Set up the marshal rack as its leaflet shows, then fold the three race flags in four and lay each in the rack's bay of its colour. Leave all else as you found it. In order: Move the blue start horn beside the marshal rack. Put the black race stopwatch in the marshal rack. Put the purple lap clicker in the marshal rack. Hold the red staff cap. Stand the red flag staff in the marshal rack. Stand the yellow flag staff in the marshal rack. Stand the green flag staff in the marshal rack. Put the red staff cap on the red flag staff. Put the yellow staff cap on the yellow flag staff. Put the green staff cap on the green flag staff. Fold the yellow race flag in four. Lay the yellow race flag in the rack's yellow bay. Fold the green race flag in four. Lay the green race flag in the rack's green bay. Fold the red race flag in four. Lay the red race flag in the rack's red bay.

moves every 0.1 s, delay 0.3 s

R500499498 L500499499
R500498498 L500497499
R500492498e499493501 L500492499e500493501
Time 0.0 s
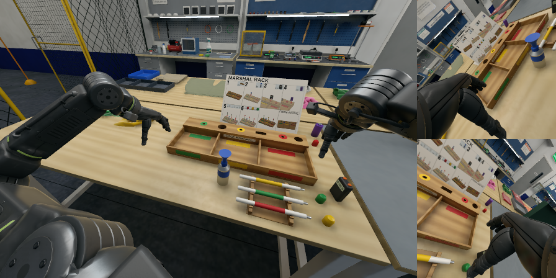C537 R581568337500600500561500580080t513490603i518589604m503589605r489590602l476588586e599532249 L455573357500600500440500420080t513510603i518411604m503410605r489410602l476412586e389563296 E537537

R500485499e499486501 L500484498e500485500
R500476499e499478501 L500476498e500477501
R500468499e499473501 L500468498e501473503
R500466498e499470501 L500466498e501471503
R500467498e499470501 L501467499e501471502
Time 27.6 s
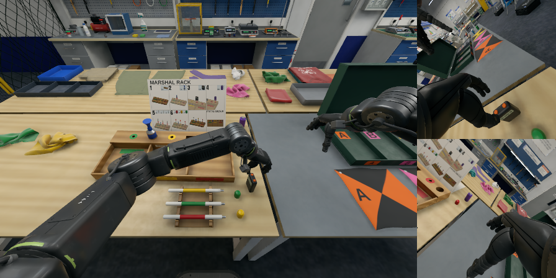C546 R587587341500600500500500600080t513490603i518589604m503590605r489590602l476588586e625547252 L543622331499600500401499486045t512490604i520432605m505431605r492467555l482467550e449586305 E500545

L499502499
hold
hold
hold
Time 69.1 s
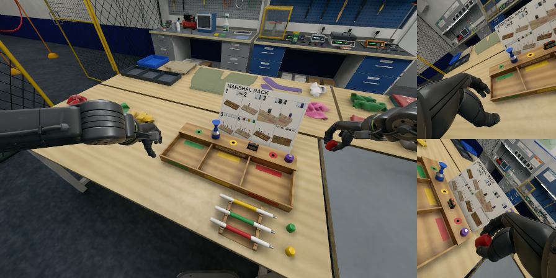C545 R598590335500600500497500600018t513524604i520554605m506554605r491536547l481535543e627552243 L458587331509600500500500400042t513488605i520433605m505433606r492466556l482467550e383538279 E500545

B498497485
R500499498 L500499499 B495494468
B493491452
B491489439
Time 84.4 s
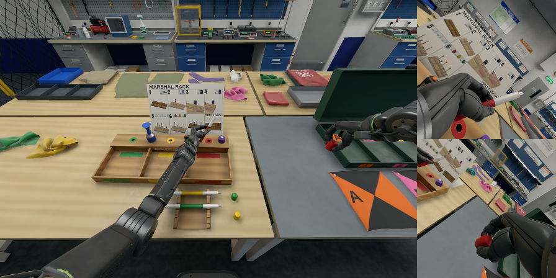C546 R597590335500600500497500600018t512523604i519553605m505554605r491536547l481535543e627552243 L496622394584500554554495416006t509473604i518453606m505455605r492464547l482465543e448616281 E500545

L498473490500501501500
L499479482498504506500t507474489i498518491e453489508
L500486473497508511500e439481510
L499495459495511515500
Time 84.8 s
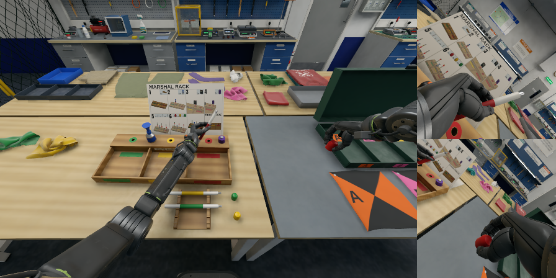C546 R597590335500600500497501600018t513523604i519553605m505554605r491536547l481535543e627552243 L496616393584500554554495416006t509473604i518453606m505455605r492464547l482465543e442615281 E500545

L497501447494513517500
L496503437493513518500t508474489i496516493
L495504433494513518500
L494504432494513517500e445470492
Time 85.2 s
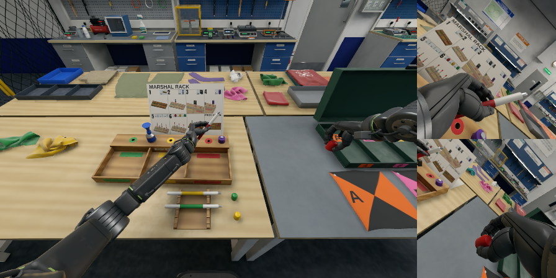C546 R597590335500600499497501600018t513523604i519553605m505554605r491536547l481535543e627552243 L497612382588513546547498412005t509473604i521455605m505455605r492464547l482465543e423610283 E500545

L493503434494513517500t508474489i498518491
L492504434495513517500
L491507433496513517500
L491511432497513517500
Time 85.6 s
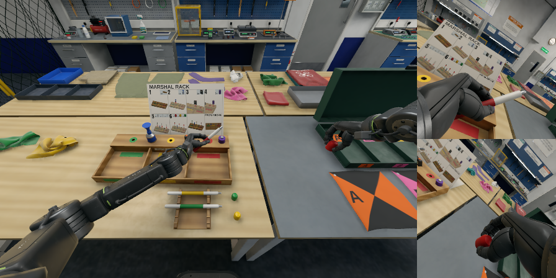C546 R597590335500600500497500600018t513523604i519553605m505554605r491536547l481535543e627552243 L495614361588533533535500406005t510472604i518453606m505455605r492464547l482465543e405602280 E500545

L491515433497513516500e471482483
L492519434497512516500e475484484
L492523436498512515500
L493525437498512515500t509476490
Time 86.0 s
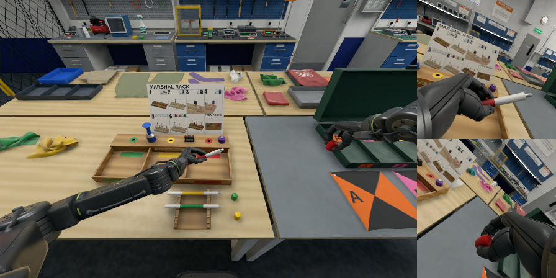C546 R598590335500600500497500600018t513523604i519553605m505554605r491536547l481535543e627552243 L493618340584550521523501403004t510472604i521455605m505455605r492464547l482465543e394595275 E500545

L494528440497513516500
L495528446497513516500
L497528454497512516500e496497496
L499527464498510513500t510475489e499500499
